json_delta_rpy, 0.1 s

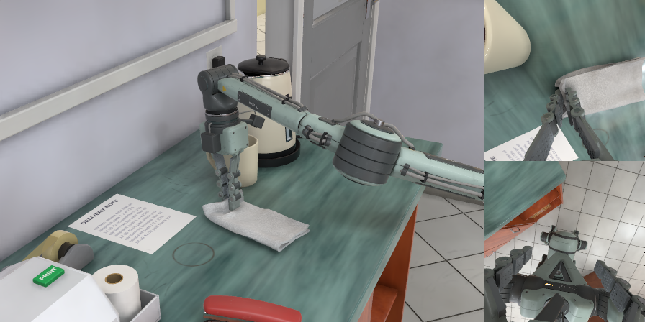R 332 27 259, 0 0 -100, 0 -100 0, 116. L 416 669 25, -8 -5 -100, -85 -51 10, 6. Camera -591 962 614, 86 -27 -43, -30 -95 -1

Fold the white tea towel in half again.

{"left": {"position": {"x": -4.5, "y": -2.8, "z": 7.4}, "rotation": {"roll": 0.7, "pitch": -1.1, "yaw": 0.0}}}
